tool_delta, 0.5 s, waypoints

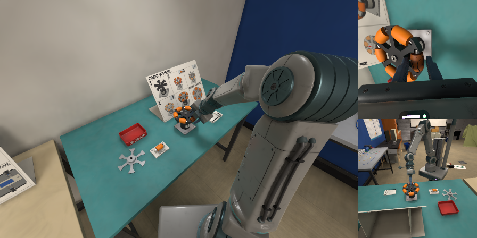R 79 507 545, -33 87 37, 59 50 -63, 36. Base. Head -2 43. Camera 621, 0 68 73, 100 0 0

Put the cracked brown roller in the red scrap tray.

R500500503500500500466 E500500
